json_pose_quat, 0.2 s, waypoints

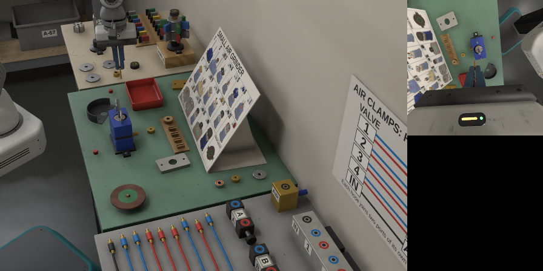R 357 -256 287, 1 -1 -100, -78 62 -1, 3. Base. Camera -528 -1378 1128, 59 52 -62, 67 -74 1
{"arm": {"position": [0.357, -0.256, 0.287], "rotation": [0.003, -0.434, 0.901, -0.006], "gripper": 0.003}, "base": [0.000, 0.000, 0.000]}

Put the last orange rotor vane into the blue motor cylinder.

{"arm": {"position": [0.348, -0.239, 0.255], "rotation": [-0.001, -0.502, 0.865, -0.002], "gripper": 0.000}}
